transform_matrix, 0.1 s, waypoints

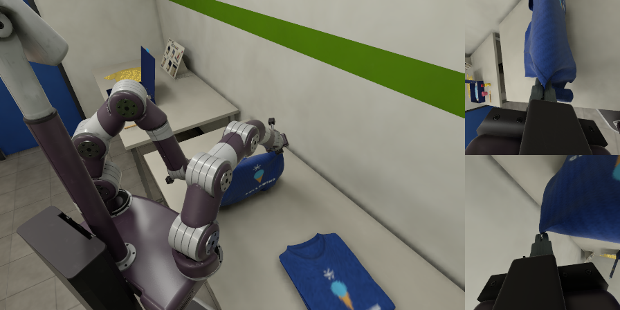R 706 -123 287, 73 16 -67, -52 76 -38, 2. L 377 52 288, 65 17 -74, -58 -51 -63, 7. Base. Camera -214 -519 1034, 63 45 -63, 55 -83 -5
right matrix: -0.447 -0.520 0.727 0.706 -0.627 0.762 0.159 -0.123 -0.638 -0.385 -0.667 0.287; gripper: 0.002
left matrix: 0.485 -0.583 0.652 0.377 -0.842 -0.513 0.167 0.052 0.237 -0.630 -0.740 0.288; gripper: 0.007
base: 0.000 0.000 0.000

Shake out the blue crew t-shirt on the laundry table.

right matrix: -0.444 -0.547 0.710 0.692 -0.650 0.741 0.165 -0.161 -0.616 -0.389 -0.685 0.240; gripper: 0.001
left matrix: 0.517 -0.589 0.622 0.364 -0.824 -0.540 0.173 0.015 0.234 -0.601 -0.764 0.241; gripper: 0.000
